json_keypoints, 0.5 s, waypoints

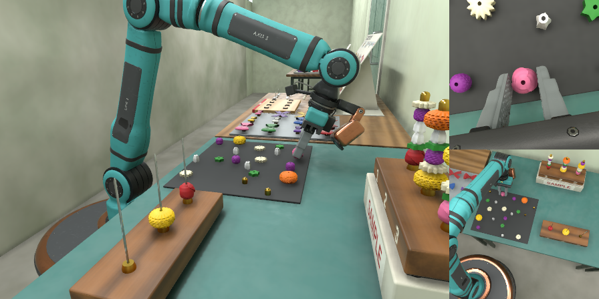R 650 -201 32, -37 6 -93, 16 99 0, 28. Camera 583 -982 301, -15 93 -32, 99 15 -4
{"arm": {"points": [695.3, -207.3, 142.8, 646.6, -224.5, 31.8, 654.2, -176.8, 31.6]}}

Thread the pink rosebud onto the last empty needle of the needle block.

{"arm": {"points": [658.1, -286.9, 213.1, 609.6, -302.0, 102.0, 616.7, -256.9, 102.2]}}
